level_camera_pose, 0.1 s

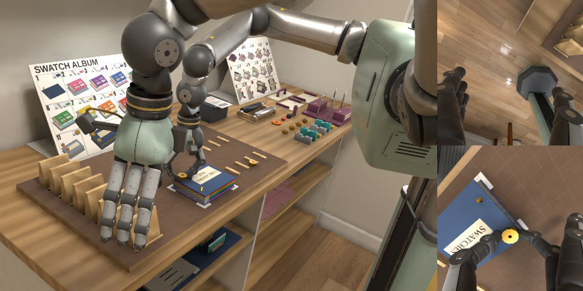R -20 541 932, 1 100 0, -95 1 -32, 21, tips 0 -20 145, 23 90 139, 0 19 147, -23 90 139. L -64 341 487, 0 100 0, 16 0 99, 126, tips 0 76 145, 23 -74 147, 0 -74 147, -23 -74 147. Base. Camera 610, 6 43 90, 99 -14 0
R495635483501600500405501468021t500500500i500500500m500500500r500500500 L484585372500600500516500599126t500500500i500500500m500500500r500500500 B500500500

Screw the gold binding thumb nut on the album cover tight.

R495635483500600499402500478022t500499500i500499500m500500499r500500501
